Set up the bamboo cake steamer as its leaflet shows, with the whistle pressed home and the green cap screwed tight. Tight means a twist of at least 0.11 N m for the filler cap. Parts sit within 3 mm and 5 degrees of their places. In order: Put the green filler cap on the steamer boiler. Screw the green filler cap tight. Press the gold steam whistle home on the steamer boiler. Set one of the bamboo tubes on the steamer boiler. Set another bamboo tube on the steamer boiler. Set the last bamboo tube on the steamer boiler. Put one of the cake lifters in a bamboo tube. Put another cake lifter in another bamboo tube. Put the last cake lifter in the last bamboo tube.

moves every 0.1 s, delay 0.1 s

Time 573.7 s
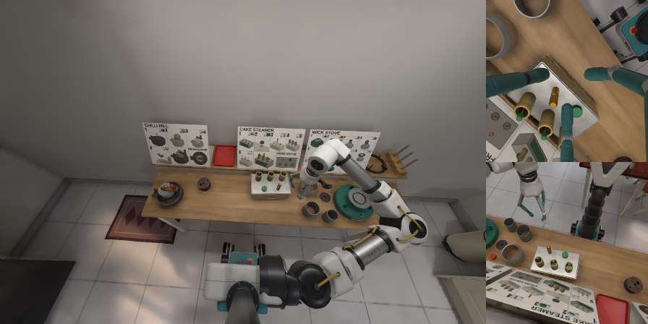C558 R570701328499600500405499470048t500469700i526515699m474515700e635654274

R505499493500501499500
hold
hold
hold
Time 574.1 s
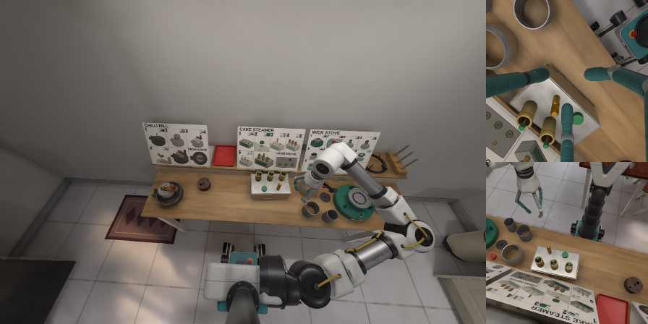C558 R573701325500600500404500471048t500469700i526515699m474515700e636655270

hold
hold
hold
hold
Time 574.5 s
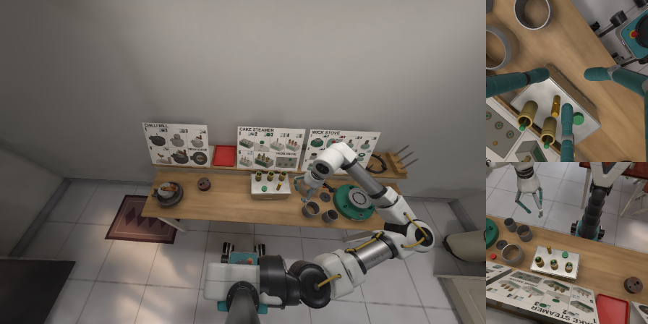C558 R573701325500600499404500471048t500469700i526515699m474515700e636655270

hold
hold
hold
hold
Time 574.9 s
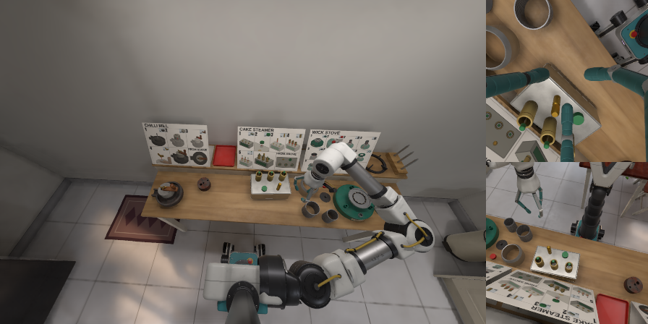C558 R573701325500600499404500471048t500469700i526515699m474515700e636655270

done
